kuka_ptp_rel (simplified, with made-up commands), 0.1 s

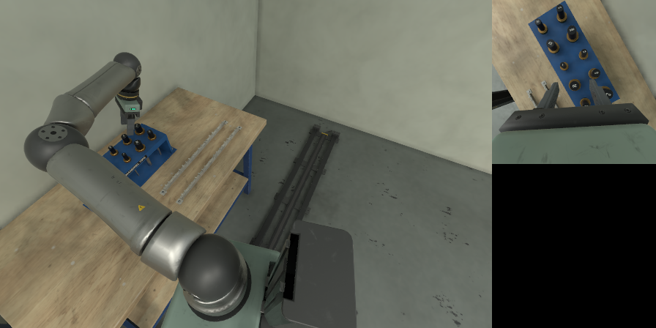R joints 13 72 -77 74 -94 -100 47, 517 -402 254, 26 31 -92, 76 -65 0, 60. Torso joints 584. Base. Camera -50 78 827, 14 -58 -80, -97 -24 0

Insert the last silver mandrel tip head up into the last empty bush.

END
